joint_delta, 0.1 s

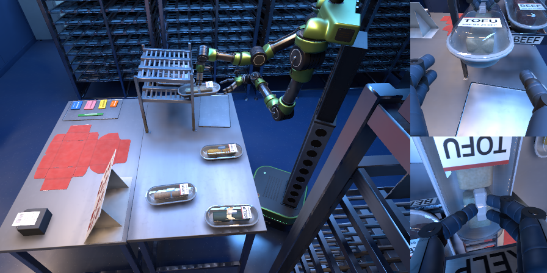R joints -27 54 47 -31 -92 -93, 725 63 358, 5 19 -98, -48 86 15, 9, tips 0 -9 144, 12 17 146, -12 17 146. L joints -47 4 96 -52 -48 155, 570 -21 319, 78 52 -35, 52 -85 -10, 116, tips 0 67 146, 12 -66 147, -12 -66 147. Torso joints 833. Base. Camera 58 1410 1289, 30 -66 -69, -91 -42 0

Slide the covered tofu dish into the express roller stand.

R501503496500501500491t500526485i500474488m500474488 L514503495509512490500t500500500i500500500m500500500 B500500500
